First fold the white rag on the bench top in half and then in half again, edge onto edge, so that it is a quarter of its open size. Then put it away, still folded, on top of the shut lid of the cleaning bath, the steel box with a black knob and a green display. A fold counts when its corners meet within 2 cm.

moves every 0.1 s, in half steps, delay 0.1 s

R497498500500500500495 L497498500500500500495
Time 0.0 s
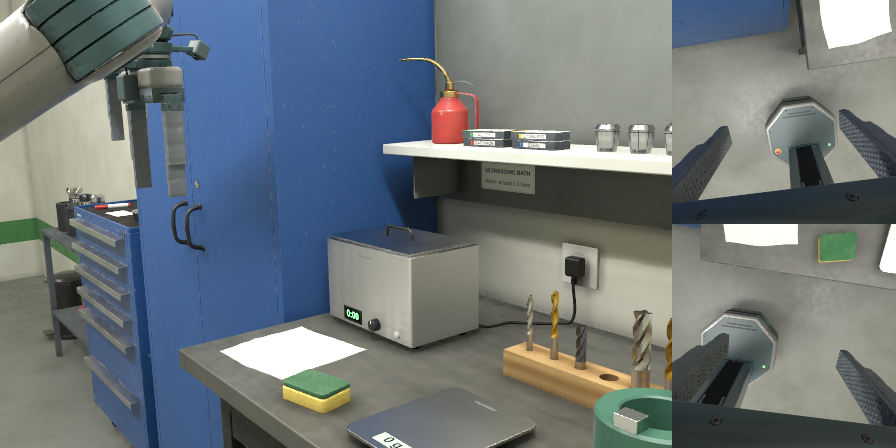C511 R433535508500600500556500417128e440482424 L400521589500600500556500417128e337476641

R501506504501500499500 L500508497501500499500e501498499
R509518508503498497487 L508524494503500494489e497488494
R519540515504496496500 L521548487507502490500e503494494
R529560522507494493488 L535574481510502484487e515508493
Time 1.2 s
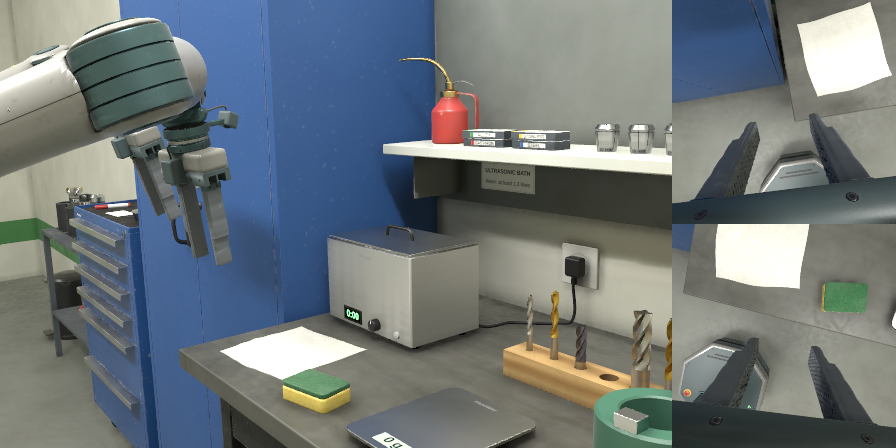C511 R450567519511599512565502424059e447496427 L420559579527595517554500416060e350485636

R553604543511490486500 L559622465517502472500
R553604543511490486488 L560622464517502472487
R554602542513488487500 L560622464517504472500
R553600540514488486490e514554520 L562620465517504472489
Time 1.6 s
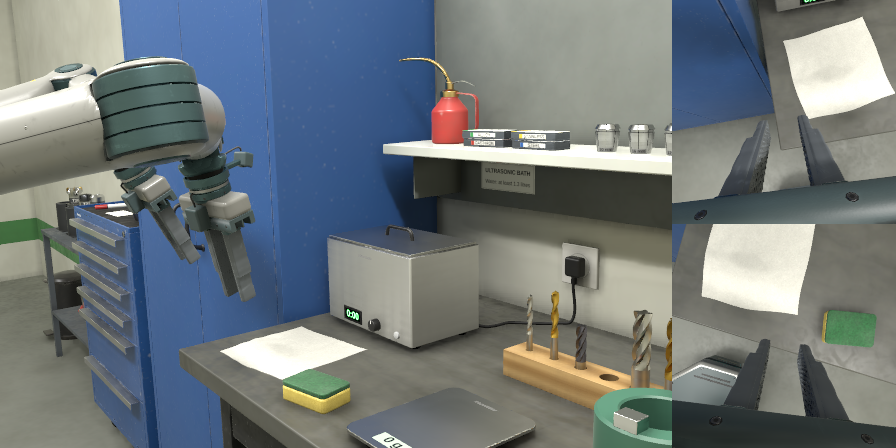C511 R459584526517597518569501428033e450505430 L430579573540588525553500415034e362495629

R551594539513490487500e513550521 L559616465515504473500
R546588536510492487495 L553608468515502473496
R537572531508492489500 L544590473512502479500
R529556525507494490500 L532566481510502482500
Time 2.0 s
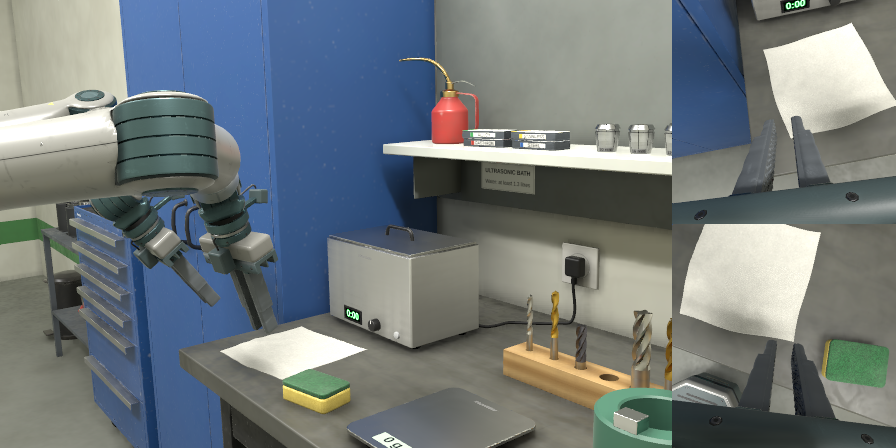C511 R467599532522594525573500432018e453513433 L439598567552579532551500414019e372509619

R517534517 L520542488
R507518510504498496500
L501508499
hold
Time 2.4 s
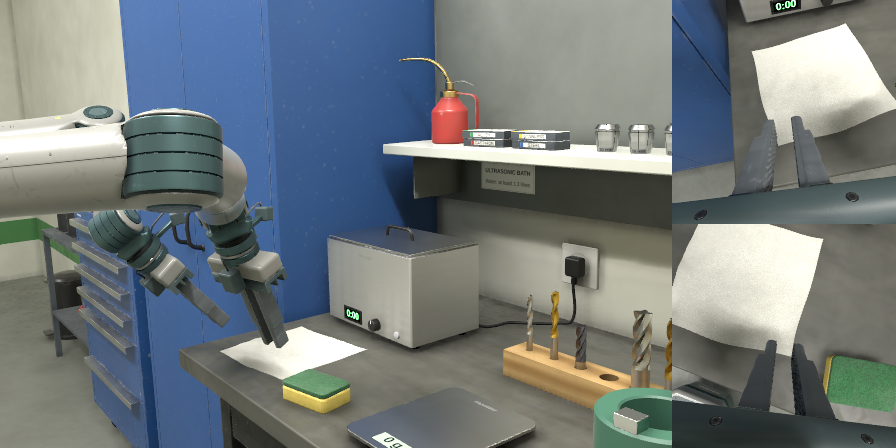C511 R470606535525593528575500434018e454518435 L443605565557575534551500414019e377517614

hold
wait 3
R494494500 L496496501
hold
hold
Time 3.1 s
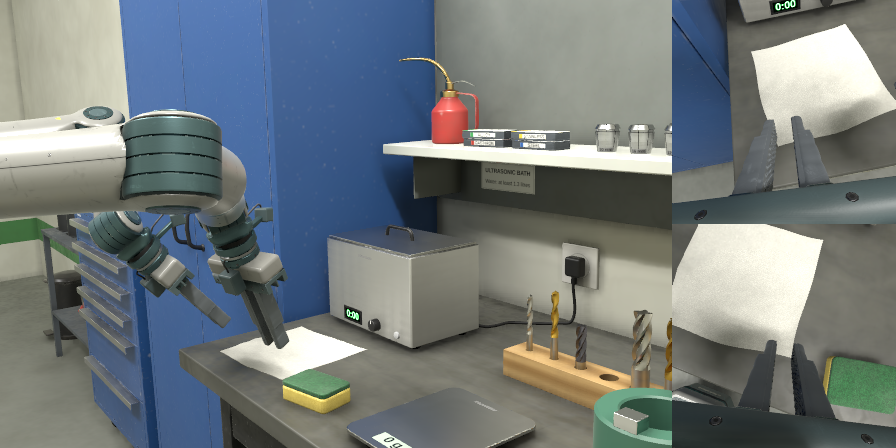C511 R470606535525593528575500434018e454518434 L443605565558575534551500414019e377518614

L496496501
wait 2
R499500501 L497500500501500499500
R500506503506500494500 L499508501504500493500
R501516504511500489500 L500518503508500486500
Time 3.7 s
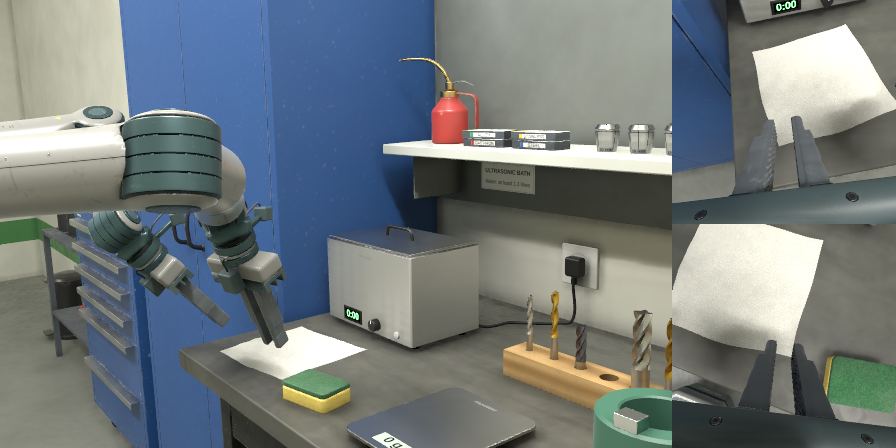C511 R470605535525593528575500434018e454518434 L443605566558574534551500414019e377517614

R503528503521500481500 L501530504514500477500
R504536504527500476500 L504538504517500472500
R504540507531500474500 L504542504519500469500
R504540507532500473500 L504540504518500467500
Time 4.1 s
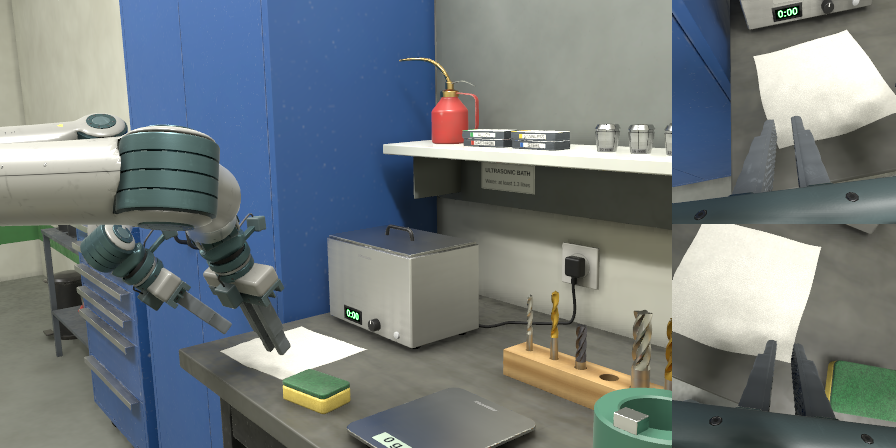C511 R471609535533587536575499434018e453523430 L444609566565566538551500414019e379523611

R501534507527498478500 L503536503515500473500
R499530504520498483500 L499530501511500480500
R497528503 L497528500
R496528501506500494494 L499526501503500494494
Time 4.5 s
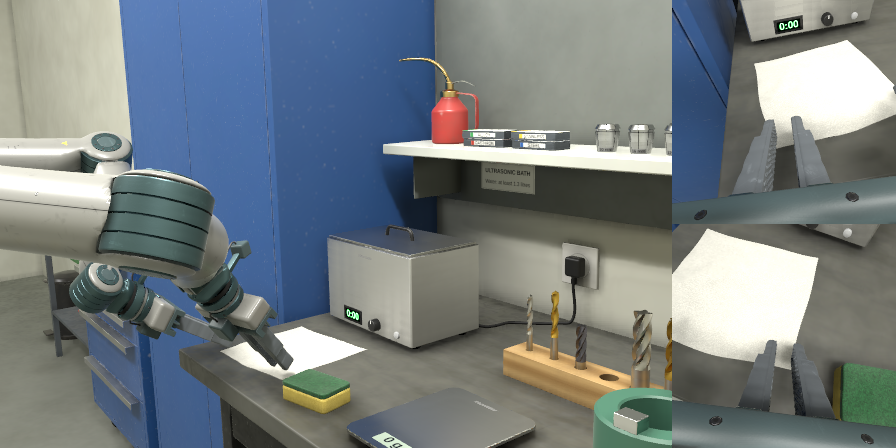C511 R472616536543576548575500434018e451534425 L445615567574552543551500414019e381532606

R496520501 L499520499
R493510504501500499496 L501510496500500500489
R490504504 L501506493
R489504506499500501495 L503506491499500501495
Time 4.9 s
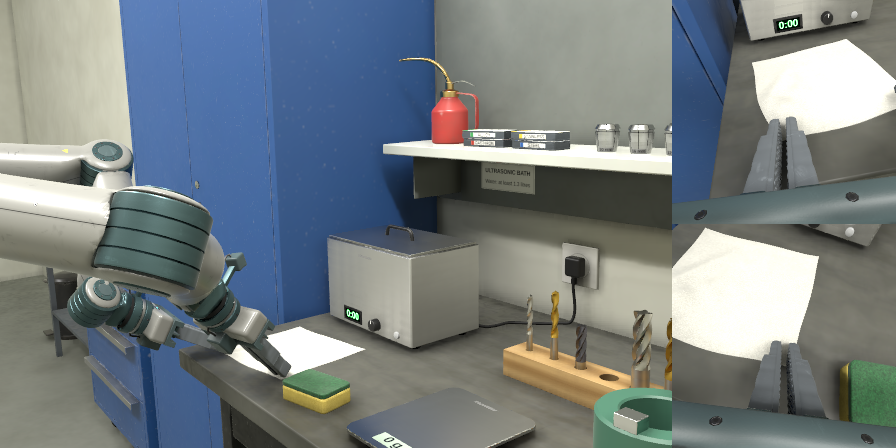C511 R472619537545574550575500434008e450537424 L445618567575549544551500414007e382535604

R490504507 L503506491
R490504507 L503506491
L501506493
hold
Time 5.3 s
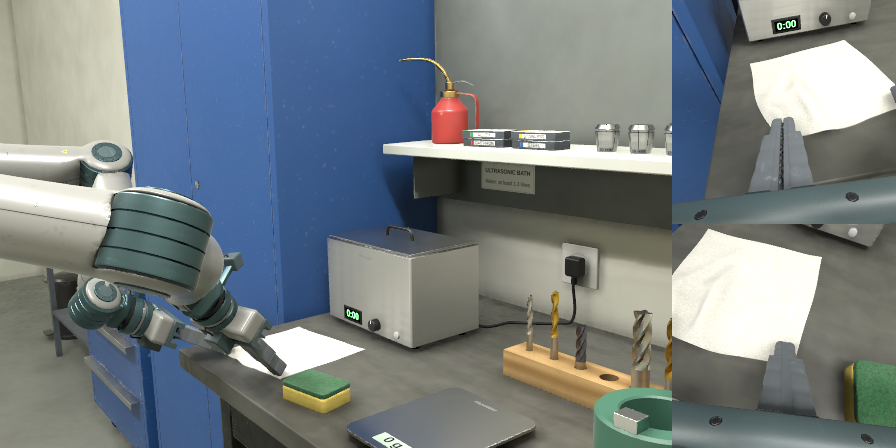C511 R471619538545574550575500434000e450538425 L446618565575549544551500414001e382536603

hold
hold
hold
R496492501499500501510e503488506
R494484503499500501528
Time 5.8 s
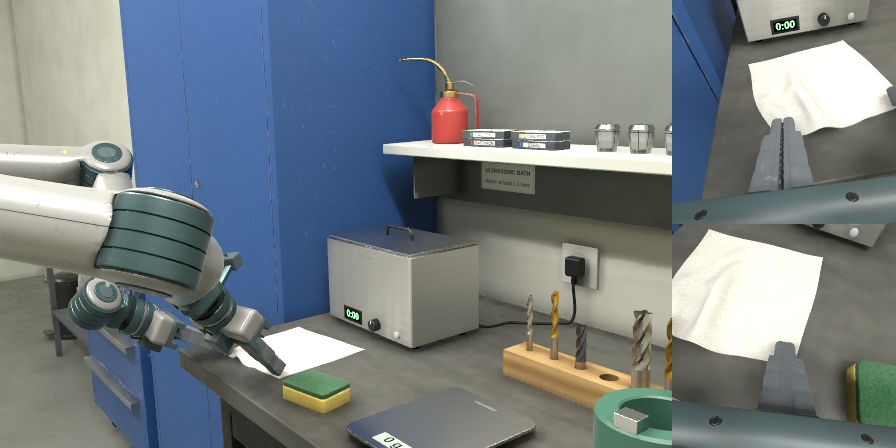C511 R471619538545574550575500434000e450538426 L446618565575549545551500414001e382536603

R494484506
R493490507500500500500
R494506506
R496516504
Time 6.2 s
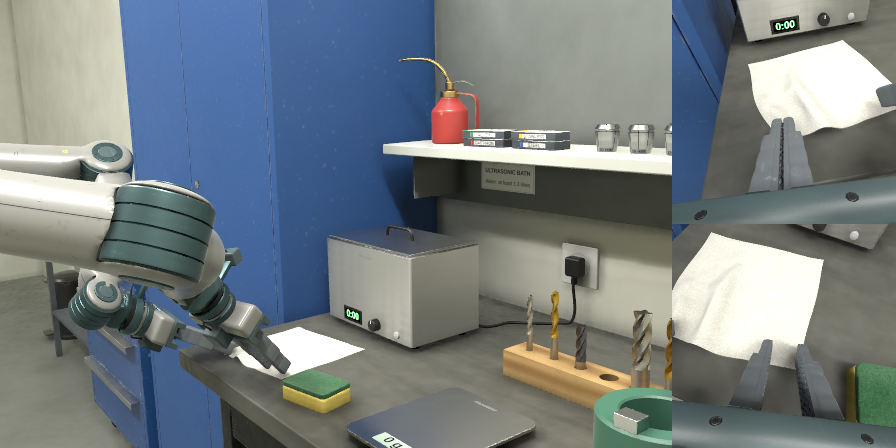C511 R470617538544574550575500434028e451536426 L446618565575549544551500414001e382536602

R497516500
R497510500
R499506499500500500492
hold
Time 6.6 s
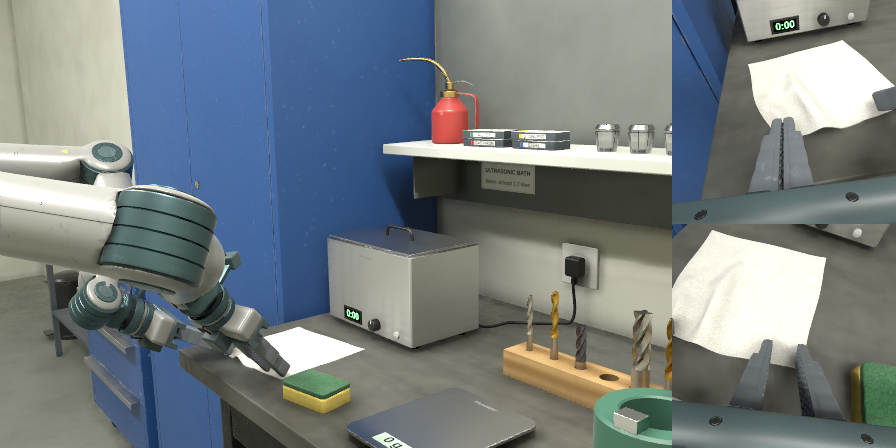C511 R470619539545574550575500434028e451537427 L446618565575549544551500414001e382536602

hold
hold
R499506499499500501495
hold
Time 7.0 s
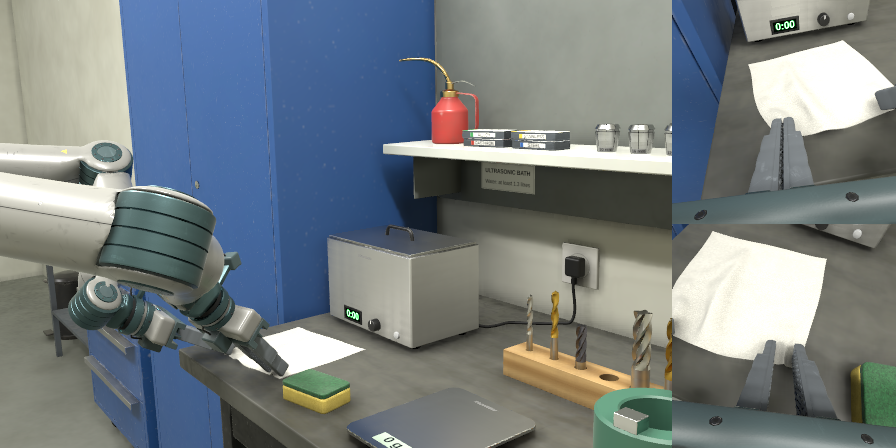C511 R470619539545574551575500434020e451538427 L446618565575549544551500414001e382536602

R497506500499500501494
hold
R499506499499500501497
hold
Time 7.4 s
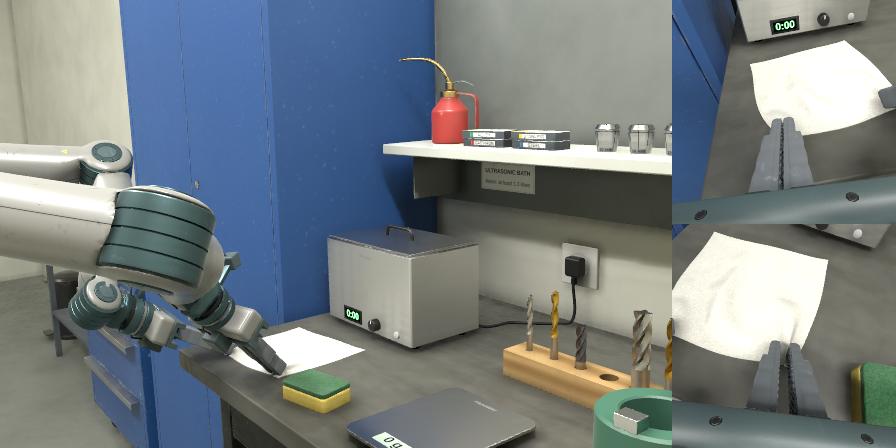C511 R470619539544574551575500434010e451538427 L446618565575549544551500414001e382536602

hold
hold
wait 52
R480494503497502500500 L483494506499502504500
R462484508496504501500 L466484515497504506500
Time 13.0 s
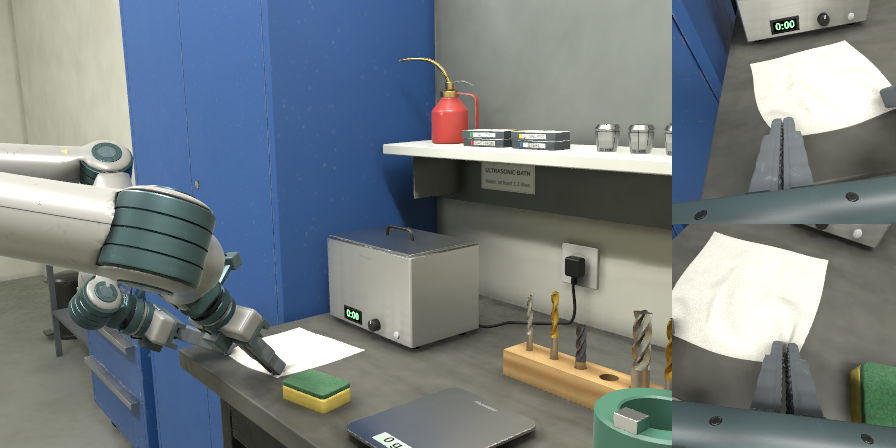C511 R470619539544574551575500434005e451537427 L446618565575549544551500414001e382535603

R437480519494506506495 L442480528494506509500
R417478528492510509500 L424478540494508511500
R403482534489512511500e524496587 L411484545493512513500
R401484535486514511500e525494603 L410486546492512514500
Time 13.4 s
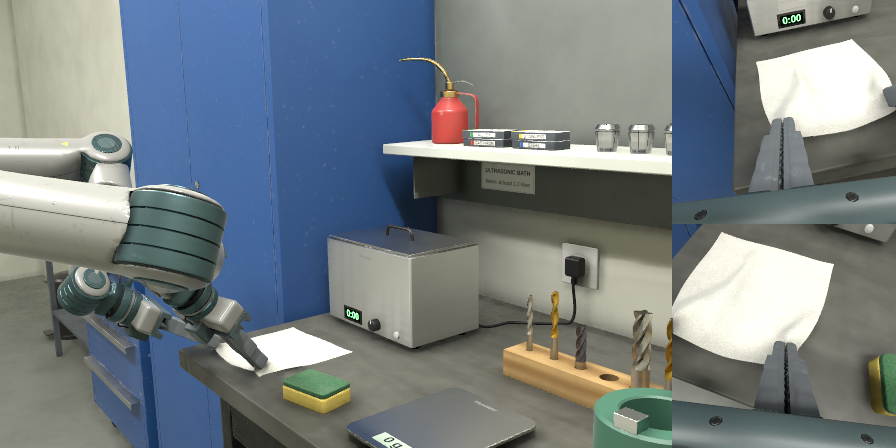C511 R460617542544577547573501431002e452537431 L437616569574554540548500412001e380531609

R408482531485512516500e521484602 L414482542489512517500
R418476524483510520500 L425474536486512520500
R438462512481506529500 L444462523480508526500
R458452503478502537500 L462450510476506530500
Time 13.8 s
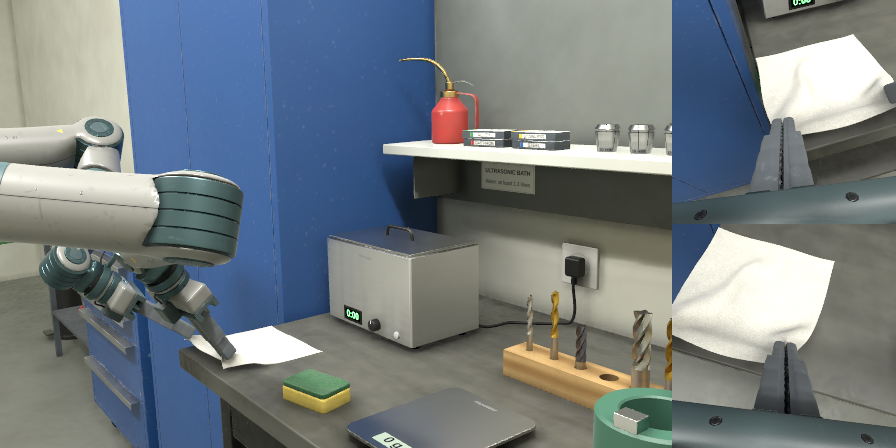C511 R446614547539584537568501427002e456535447 L425613576571563532541499409001e372524622

R475442497476500541500 L476442502472504534500
R482438496478498543500 L483438497472502534500
R486442497482498538500 L489444497473502530500
R489452497486498531500 L490452496479502524500
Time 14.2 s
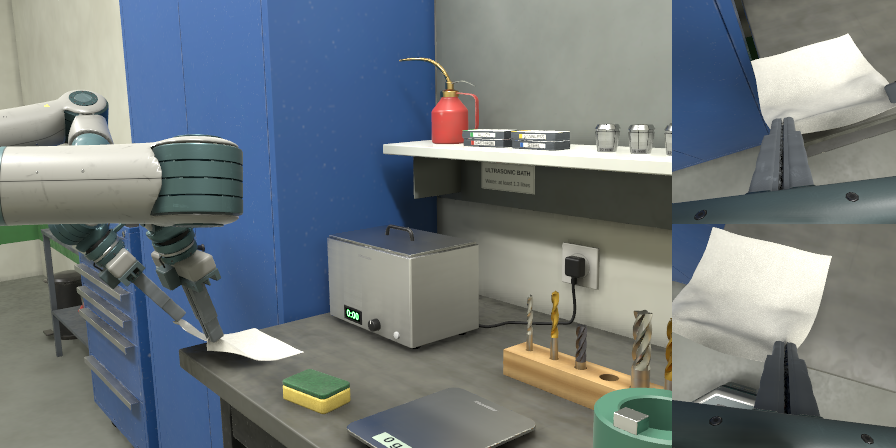C511 R442605546520594526567507426002e457525450 L421604577559578520540493409001e363509632

R492468500492498520500 L494468497
L496482499493500507500
hold
hold
